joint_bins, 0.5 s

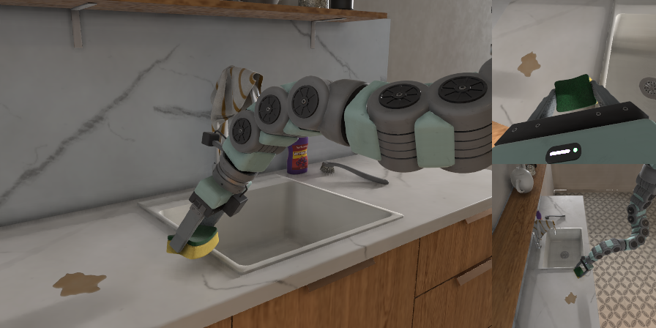R joints -25 -1 -29 28 -47 -22 -21, 524 316 244, 52 25 -82, 43 -90 -1, 76. Torso joints 479. Base. Camera -162 677 569, 79 -56 -24, -58 -81 -1

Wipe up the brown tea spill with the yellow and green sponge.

128 128 128 128 128 128 128 173 128 144 228 128
